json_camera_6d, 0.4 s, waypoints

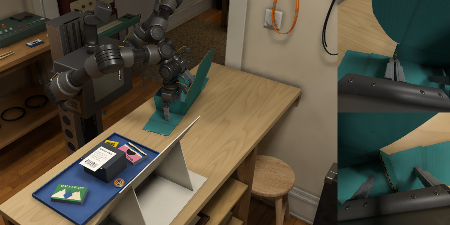R 19 -6 1813, 6 84 54, -43 51 -74, 110. L 116 -151 1938, 65 74 17, -40 52 -76, 3. Base. Camera 1879, -1 -83 -56
{"right": {"position": [0.019, -0.006, 1.813], "rotation": [0.900, 0.192, -0.390, -0.431, 0.512, -0.743], "gripper": 0.110}, "left": {"position": [0.116, -0.151, 1.938], "rotation": [0.652, -0.421, -0.631, -0.398, 0.518, -0.757], "gripper": 0.003}, "base": [0.000, 0.000, 0.000]}

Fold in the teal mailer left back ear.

{"right": {"position": [0.022, 0.003, 1.818], "rotation": [0.889, 0.201, -0.412, -0.454, 0.506, -0.733], "gripper": 0.110}, "left": {"position": [0.112, -0.146, 1.940], "rotation": [0.661, -0.406, -0.631, -0.405, 0.516, -0.755], "gripper": 0.005}, "base": [0.000, 0.000, 0.000]}
